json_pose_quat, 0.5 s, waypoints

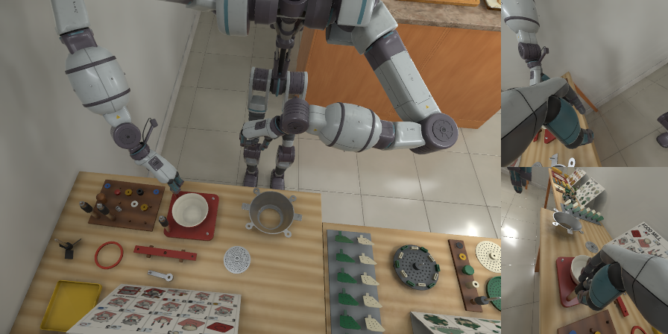R 533 -371 132, -3 1 -100, 59 81 -1, 18, tips 21 40 153, 34 79 154, 9 78 154. L 377 -81 198, -1 -3 -100, 3 100 -3, 23, tips 21 -28 153, 22 -88 154, 9 -54 93. Base. Camera 996 -62 1113, -50 -2 -87, -10 99 3
{"right": {"position": [0.533, -0.371, 0.132], "rotation": [0.015, -0.310, -0.951, -0.001], "gripper": 0.018, "thumb": [0.021, 0.040, 0.153], "index": [0.034, 0.079, 0.154], "middle": [0.009, 0.078, 0.154]}, "left": {"position": [0.377, -0.081, 0.198], "rotation": [0.004, -0.014, -1.000, 0.013], "gripper": 0.023, "thumb": [0.021, -0.028, 0.153], "index": [0.022, -0.088, 0.154], "middle": [0.009, -0.054, 0.093]}, "base": [0.000, 0.000, 0.000]}

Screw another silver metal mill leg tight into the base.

{"right": {"position": [0.534, -0.369, 0.132], "rotation": [0.008, -0.772, -0.635, 0.002], "gripper": 0.002, "thumb": [0.023, 0.052, 0.150], "index": [0.033, 0.072, 0.153], "middle": [0.009, 0.072, 0.152]}, "left": {"position": [0.378, -0.080, 0.197], "index": [0.022, -0.089, 0.154]}}
